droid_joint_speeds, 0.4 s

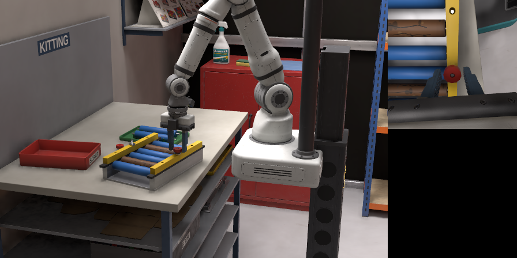R joints -31 17 137 0 26 129, 361 182 102, 0 0 -100, -99 15 0, 40. Torso joints 548. Base. Camera -233 2004 780, 27 -91 -30, -96 -28 0

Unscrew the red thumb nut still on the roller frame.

[0.00, 0.00, 0.00, -0.01, 0.00, 0.59, 0.81, 0.000, 0.000, 0.000, 0.000]
